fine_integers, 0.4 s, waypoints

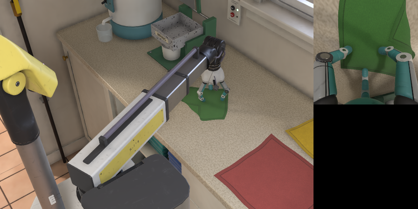R 283 -635 915, 1 0 -100, 88 47 1, 74, tips 0 -45 146, 36 22 146, -43 22 147. Camera -737 270 2114, 63 -39 -67, -57 -82 -6
28314,-63480,91491,16180,26835,30,7411,0,-4527,14628,3574,2189,14608,-4254,2222,14658

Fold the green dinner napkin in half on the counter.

27775,-62319,91456,16219,26981,35,7456,0,-4544,14631,4018,2332,14712,-3585,2357,14730
